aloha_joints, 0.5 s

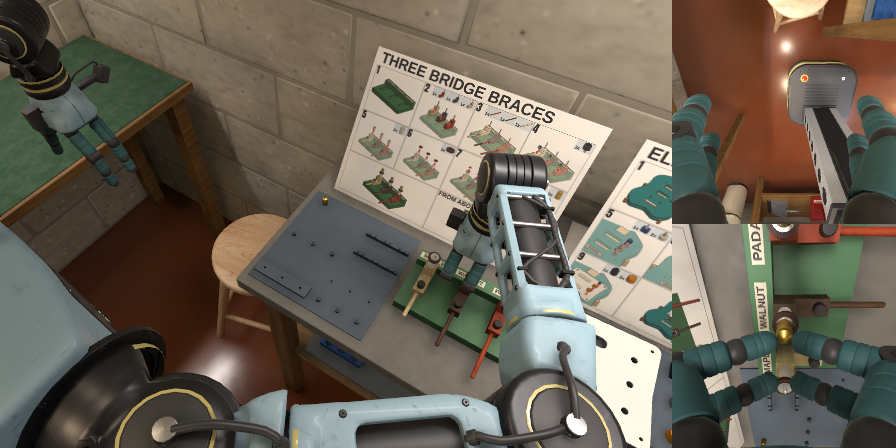R joints 78 60 -83 86 84 -86 -154, 516 -357 944, 0 0 -100, -100 1 0, 9, tips 19 -12 109, 19 13 109, -19 12 109, -19 -12 109. L joints -6 127 13 140 -61 66 -40, 318 250 1047, 0 0 -100, 0 -100 0, 112, tips 19 66 131, 19 -66 131, -19 -66 131, -19 66 131. Torso joints 727. Base. Camera 93 -344 1553, 51 29 -81, 52 -86 2
[-0.110, 2.209, 0.230, 2.446, -1.072, 1.152, -0.692, 1.00, 0.019, 0.066, 0.131, 0.019, -0.066, 0.131, -0.019, -0.066, 0.131, -0.019, 0.066, 0.131, 1.364, 1.056, -1.441, 1.503, 1.467, -1.508, -2.686, 0.08, 0.019, -0.012, 0.109, 0.019, 0.013, 0.109, -0.019, 0.012, 0.109, -0.019, -0.012, 0.109, 0.727, 0.000, 0.000, 0.000]

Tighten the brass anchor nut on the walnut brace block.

[-0.110, 2.209, 0.230, 2.446, -1.072, 1.151, -0.691, 1.00, 0.019, 0.066, 0.131, 0.019, -0.066, 0.131, -0.019, -0.066, 0.131, -0.019, 0.066, 0.131, 1.363, 1.059, -1.440, 1.505, 1.468, -1.509, -2.722, 0.01, 0.019, -0.007, 0.109, 0.019, 0.008, 0.109, -0.019, 0.007, 0.109, -0.019, -0.007, 0.109, 0.727, 0.000, 0.000, 0.000]
